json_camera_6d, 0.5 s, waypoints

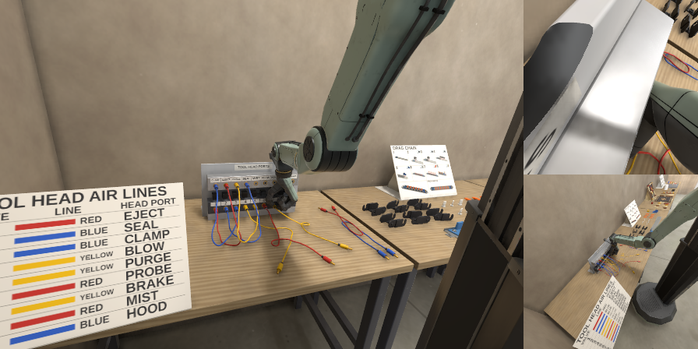R 47 141 983, -56 78 26, 81 46 38, 2, tips 22 42 127, 24 72 130, 8 54 76, -13 51 68. Base. Camera 491, 6 -94 -32
{"arm": {"position": [0.047, 0.141, 0.983], "rotation": [-0.175, -0.422, 0.889, 0.807, 0.455, 0.375], "gripper": 0.002, "thumb": [0.022, 0.042, 0.127], "index": [0.024, 0.072, 0.130], "middle": [0.008, 0.054, 0.076], "ring": [-0.013, 0.051, 0.068]}, "base": [0.000, 0.000, 0.000]}

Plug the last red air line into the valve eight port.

{"arm": {"position": [0.147, 0.065, 0.941], "rotation": [-0.074, -0.622, 0.780, 0.799, 0.430, 0.420], "gripper": 0.009, "thumb": [0.022, 0.036, 0.128], "index": [0.023, 0.077, 0.131], "middle": [0.008, 0.053, 0.089], "ring": [-0.013, 0.048, 0.079]}, "base": [0.000, 0.000, 0.000]}
